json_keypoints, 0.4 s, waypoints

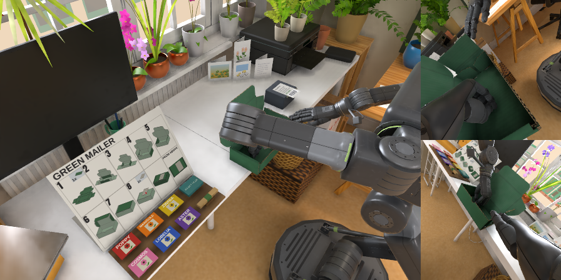R 313 -167 809, 18 10 -98, 85 49 20, 30, tips 56 104 74, 27 143 97, 4 154 101, -17 145 97, -40 123 85. L 452 46 749, 1 6 -100, 0 100 6, 0, tips 14 -56 117, 21 -48 122, 4 -51 122, -12 -59 122, -28 -61 109. Base. Camera 52 760 1609, 48 -54 -69, -76 -65 -2
{"right": {"points": [291.1, -179.1, 926.3, 291.5, -179.6, 803.7, 333.8, -155.0, 814.0], "thumb": [55.9, 103.8, 74.1], "index": [26.8, 143.1, 97.2], "middle": [3.7, 154.3, 100.9], "ring": [-17.5, 145.0, 97.5], "little": [-39.8, 122.7, 85.0]}, "left": {"points": [451.6, 38.8, 868.7, 452.3, 56.4, 749.6, 452.3, 36.4, 748.3], "thumb": [14.0, -55.8, 117.0], "index": [21.4, -48.0, 121.7], "middle": [3.6, -51.2, 122.1], "ring": [-12.3, -58.6, 121.7], "little": [-27.8, -60.9, 108.9]}, "base": [0.0, 0.0, 0.000]}

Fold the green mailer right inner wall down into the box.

{"right": {"points": [291.2, -144.2, 928.7, 291.8, -144.7, 806.1, 334.2, -119.9, 816.4], "thumb": [56.5, 103.8, 74.0], "index": [26.8, 142.7, 97.3], "middle": [5.1, 155.1, 100.0], "ring": [-18.3, 144.8, 97.8], "little": [-39.9, 122.7, 84.9]}, "left": {"points": [451.7, 39.7, 862.3, 451.5, 61.8, 743.5, 451.5, 33.9, 741.7], "thumb": [15.0, -35.0, 124.7], "index": [21.8, -58.2, 125.4], "middle": [3.2, -58.0, 125.7], "ring": [-12.6, -61.7, 123.4], "little": [-28.0, -60.2, 108.9]}}
